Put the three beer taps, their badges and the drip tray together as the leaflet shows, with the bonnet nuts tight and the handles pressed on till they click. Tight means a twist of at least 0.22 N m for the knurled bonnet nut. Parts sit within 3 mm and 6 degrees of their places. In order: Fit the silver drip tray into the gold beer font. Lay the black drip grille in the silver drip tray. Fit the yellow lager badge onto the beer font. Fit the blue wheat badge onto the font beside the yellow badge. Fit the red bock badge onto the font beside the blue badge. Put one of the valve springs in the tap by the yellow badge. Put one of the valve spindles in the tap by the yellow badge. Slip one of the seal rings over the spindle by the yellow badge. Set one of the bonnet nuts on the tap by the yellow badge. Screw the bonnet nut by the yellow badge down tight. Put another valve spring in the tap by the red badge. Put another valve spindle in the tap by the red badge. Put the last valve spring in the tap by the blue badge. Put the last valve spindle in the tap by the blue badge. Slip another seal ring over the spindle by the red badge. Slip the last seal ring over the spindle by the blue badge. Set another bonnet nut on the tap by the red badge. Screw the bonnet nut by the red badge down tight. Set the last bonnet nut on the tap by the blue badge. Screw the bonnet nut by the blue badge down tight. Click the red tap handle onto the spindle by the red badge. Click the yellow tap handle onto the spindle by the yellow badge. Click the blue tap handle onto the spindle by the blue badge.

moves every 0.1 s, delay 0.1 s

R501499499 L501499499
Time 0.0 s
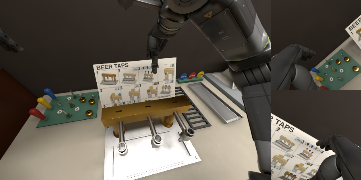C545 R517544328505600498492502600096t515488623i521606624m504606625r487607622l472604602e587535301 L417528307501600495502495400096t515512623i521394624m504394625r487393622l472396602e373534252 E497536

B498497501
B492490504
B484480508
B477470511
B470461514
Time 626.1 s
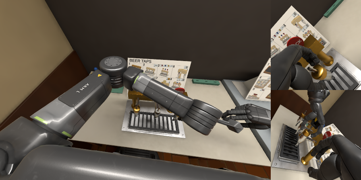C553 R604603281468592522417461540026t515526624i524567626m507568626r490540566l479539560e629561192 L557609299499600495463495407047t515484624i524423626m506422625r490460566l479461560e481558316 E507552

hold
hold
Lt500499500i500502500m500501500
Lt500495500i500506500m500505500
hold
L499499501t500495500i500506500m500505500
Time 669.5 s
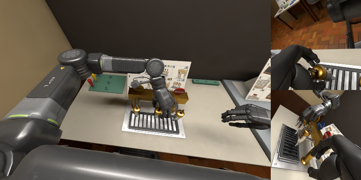C553 R604603281468592522417461540026t515526624i524567626m507568626r490540566l479539560e629560192 L534609296497600504451495587046t515483625i524423626m506423626r490459560l478460554e444556325 E507552

Lr500502503
L499500500500499500500r500502503l500501503
L499500500500491500500r500501503
L498499501500481500500l500500501
L498499501500467500500r500499501
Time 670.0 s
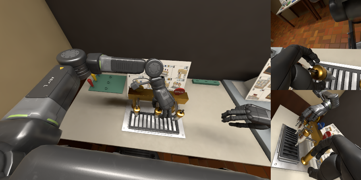C553 R604603281468592522417461540026t515526624i524567626m507568626r490540566l479539560e629560192 L534609296497600504444495583046t515484625i524423626m506422626r490461564l479461559e443556324 E507552

L498500500500457500500r500499501e476473498
L499499499500456500500r500499501
L499498500500461500500e491461496
L500498499500463500500r500500501e496471497
Re500499500 L499499500500463500500e497498499
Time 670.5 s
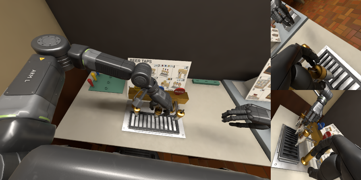C553 R604603281468592522417461540026t515526624i524567626m507568626r490540566l479539560e630560191 L535608298494600501407494537046t515484625i524423626m506422626r490460566l479461559e434543323 E507552

L499501500499462500500e498529502
L500497502500459499500e505532503
L499501501500454500500
L500499501500450500500
L500498501501448500500
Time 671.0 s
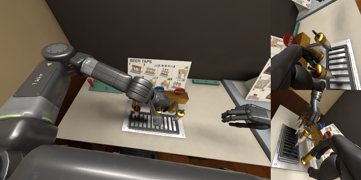C553 R604603281468592522417461540026t515526624i524567626m507568626r490540566l479539560e630561191 L534609301495600496407494463046t515484625i524423626m506422626r490460566l479461559e436550324 E507552

L500499500501447500500e553502501
L499500500500448501500e558498497
L499500501500455501500
L498500501500470501500e534496496
L498500500501483501500
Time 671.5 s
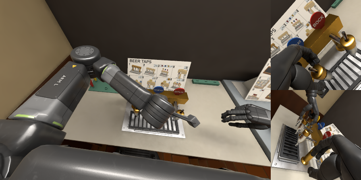C553 R604604281468592522417461540026t515526624i524567626m507568626r490540566l479539560e629561192 L531609302500600494465494407046t515484625i524423626m506422626r490460566l479461559e457552324 E507552

L498500501500487501500
L499500500500489501500
L499500501500493501500
hold
hold
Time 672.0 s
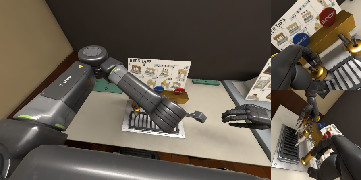C553 R604603281468592522417461540026t515526624i524567626m507568626r490540566l479539560e629561192 L530608302500600494482494402046t515484625i524423626m506422626r490460566l479461559e464552323 E507552

hold
Lt500495500i499507500m500506500
hold
Lt500495500i500507500m500506500
Lt500495500i500507500m501506500
Lt500496500i500502500m501506500
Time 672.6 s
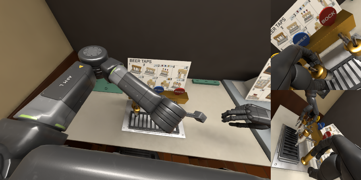C553 R604603281468592522417461540026t515526624i524567626m507568626r490540566l479539560e629561192 L530608302500600494482494402034t515479625i524430626m506429626r490460566l479461559e465552323 E507552

Lt500495500i500501499m500506499
L499500499500503500500t500496499i499505499m500502499
L499500499500508500500t501492498i499508498m500504498r500500498l500500498
L499500500500516500500r500500497l501500497e488492502
L499499500500524499500t500492498i499509498m500506498r500500497
